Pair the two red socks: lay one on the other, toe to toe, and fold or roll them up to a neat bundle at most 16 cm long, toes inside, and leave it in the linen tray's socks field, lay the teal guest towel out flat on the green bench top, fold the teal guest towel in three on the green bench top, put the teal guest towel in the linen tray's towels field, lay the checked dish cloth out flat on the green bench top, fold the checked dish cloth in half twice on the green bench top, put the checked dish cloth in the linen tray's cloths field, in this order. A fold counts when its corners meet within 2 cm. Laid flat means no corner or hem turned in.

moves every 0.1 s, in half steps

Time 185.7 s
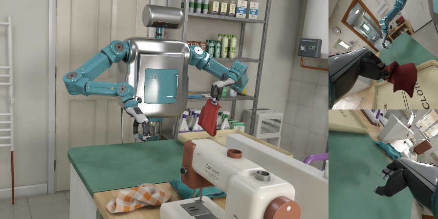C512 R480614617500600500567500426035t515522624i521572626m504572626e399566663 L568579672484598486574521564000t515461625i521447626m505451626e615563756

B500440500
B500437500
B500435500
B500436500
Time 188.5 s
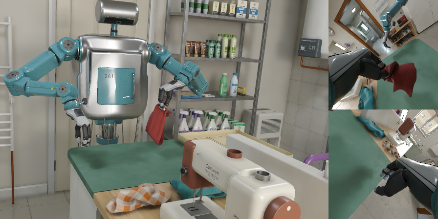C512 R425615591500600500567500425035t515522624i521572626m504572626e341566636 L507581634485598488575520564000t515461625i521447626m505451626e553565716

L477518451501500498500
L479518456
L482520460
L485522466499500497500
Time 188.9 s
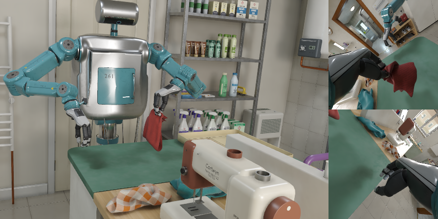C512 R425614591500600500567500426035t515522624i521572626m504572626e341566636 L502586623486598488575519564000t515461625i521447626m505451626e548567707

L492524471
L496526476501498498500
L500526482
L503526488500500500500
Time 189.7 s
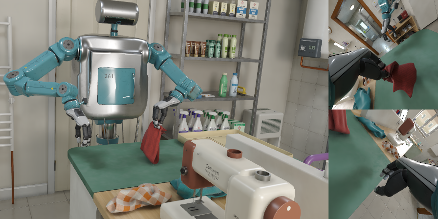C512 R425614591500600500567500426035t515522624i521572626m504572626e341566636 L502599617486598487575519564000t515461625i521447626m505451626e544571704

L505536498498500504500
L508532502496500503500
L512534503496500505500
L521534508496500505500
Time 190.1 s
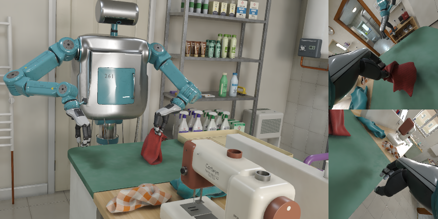C512 R425614591500600500567500426035t515522624i521572626m504572626e341566636 L504607617482597485574523563000t515461625i521447626m505451626e542574706

L527536513496500505500
L532536516496500505500
L534538517495500506500
L533536518495500506500
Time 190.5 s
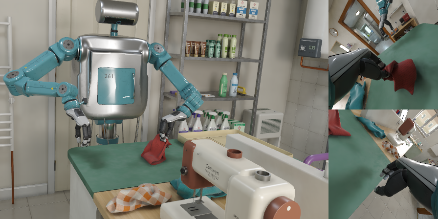C512 R425614591500600500567500426035t515522624i521572626m504572626e341566636 L511615620478596481573529562000t515461625i521447626m505451626e543577712

L532534520496500505500
L532532520496500505500
L528532520495500506500
L527530518495500506500
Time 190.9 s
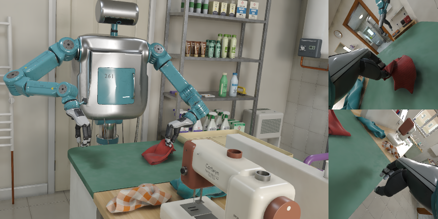C512 R425614591500600500567500426035t515522624i521572626m504572626e341566636 L517621624474594477571534561000t515461625i521447626m505451626e543579717

L527530518496500505500
L529530518496500505500
L530530521495500506500
L528530520495500506500
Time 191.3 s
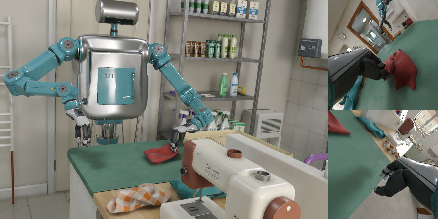C512 R425614591500600500567500426035t515522624i521572626m504572626e341566636 L523628628470592474570540559000t515461625i521447626m505451626e542581720

L523528516496500505500
L514516509498500504500
hold
hold
hold
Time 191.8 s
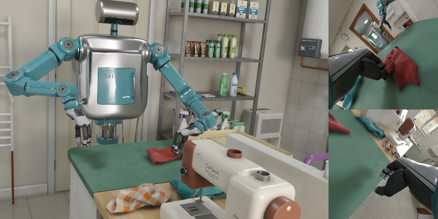C512 R425614591500600500567500426035t515521624i521572626m504572626e341566636 L526631630468591473569542559000t515461625i521446626m505451626e541582721

Lt504464483
L500502500t502476489i499514493m499504496
Lt500499497i500496499m499490499
Lt500515499i500484501m499476502
Lt500520499i501484499m500479500
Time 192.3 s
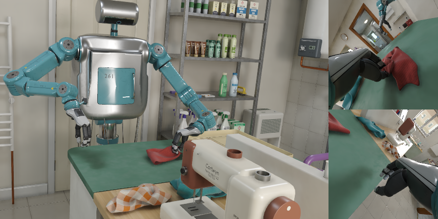C512 R425614591500600500567500426035t515521624i521572626m504572626e341566636 L526631630468591473569542559005t515462624i521442626m504442626e541582721

Lt500520500i501484499m500485499
Lt500509500i500493499m500496498
Lt500502500i500498500
hold
hold
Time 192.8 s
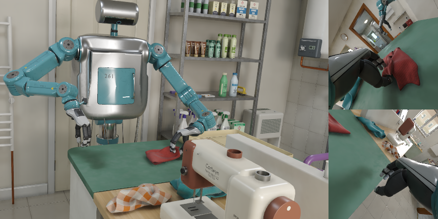C512 R425614591500600500567500426035t515521624i521572626m504572626e341566636 L526631630468591473569542559036t515479624i521428625m504428625e541582721

hold
L510494507
L518488513
L522482519
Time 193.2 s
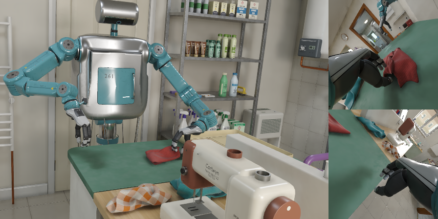C512 R425614591500600500567500426035t515522624i521572626m504572626e341566636 L528629632468591473569542559036t515479624i521428625m504428625e542582722

L521480521
L522476519499496502500
L521474517499494502500
L521470517500494500500
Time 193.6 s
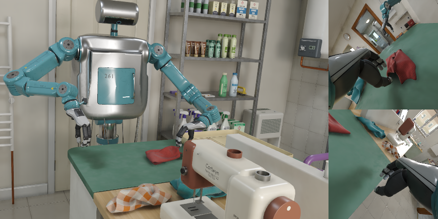C512 R425614591500600500567500426035t515522624i521572626m504572626e341566636 L533624636468590471567543561036t515479624i521428625m504428625e546580727

L522466515500494500500
L520462519500494500500
L517460520500494500500
L517454520500494500500
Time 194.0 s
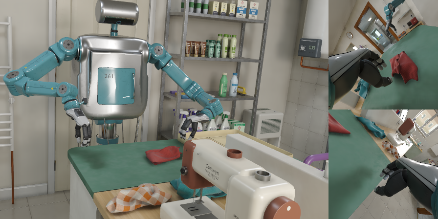C512 R425614591500600500567500426035t515521624i521572626m504572626e341566636 L537615639470591470564542564036t515479624i521428625m504428625e549576734

L516450517500494500500e514484527
L516446517500494500500
L516446517499494502500
L510464512
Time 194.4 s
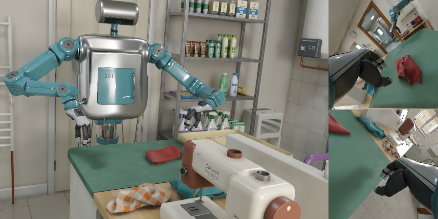C512 R425614591500600500567500426035t515522624i521572626m504572626e341566636 L541604643472590468561543567036t515479624i521428625m504428625e553572740

hold
L500500500502500501500
hold
hold
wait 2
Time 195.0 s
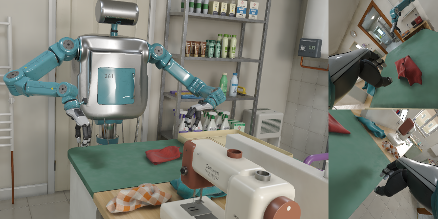C512 R425614591500600500567500426035t515522624i521572626m504572626e341566636 L541604643471591469561542567036t515479624i521428625m504428625e553571740

hold
L503500499
hold
L500500500
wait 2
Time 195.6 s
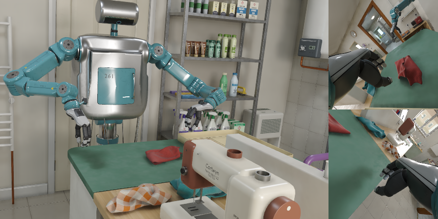C512 R425614591500600500567500426035t515522624i521572626m504572626e341566636 L541604643471591469561542567036t515479624i521428625m504428625e554571740

L486512502506504492500t500495500i500504500m500504500
L470526503511510486500t500493499i500504499m500502499
L463532502515512483500t500499500i500501500m500501500
L466532501515512483500t500497500i500502500m500501500
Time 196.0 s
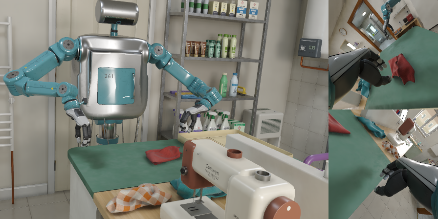C512 R425615591500600500567500426035t515522624i521572626m504572626e341566636 L535609644479595479569530566029t515475624i521431625m504430625e554571738

L468532502515512483500t501488497i500508498m500505499
L468532502514510485500t500500501i500501500m500500501
L469532500514510485500t500491498i500506499m500503499
L471534499517512484500t499506502i500496502m500499501
